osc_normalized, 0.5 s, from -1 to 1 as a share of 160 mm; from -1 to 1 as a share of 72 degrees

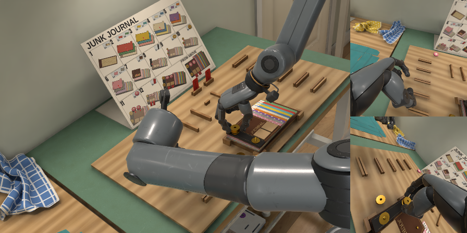R 449 112 873, 0 0 -100, 94 33 0, 22, tips 18 26 124, 25 64 125, 6 65 125, -14 43 57. L 503 348 943, -12 -62 -78, -86 -33 39, 18, tips 17 -22 107, 26 -70 109, 6 -44 75, -13 -40 67. Base. Camera 58 866 1581, 49 -63 -61, -84 -52 -14

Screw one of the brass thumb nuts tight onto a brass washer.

[0.000, 0.000, 0.000, 0.000, 0.000, 0.000, 0.12, -0.004, -0.041, 0.000, 0.007, 0.071, 0.000, 0.000, 0.071, 0.001, 0.000, -0.012, 0.055, 0.000, 0.000, 0.000, 0.000, 0.000, 0.000, 0.61, 0.000, 0.000, 0.000, 0.000, 0.000, 0.000, 0.000, 0.000, 0.000, 0.000, 0.000, 0.000, 0.000, 0.000, 0.000]
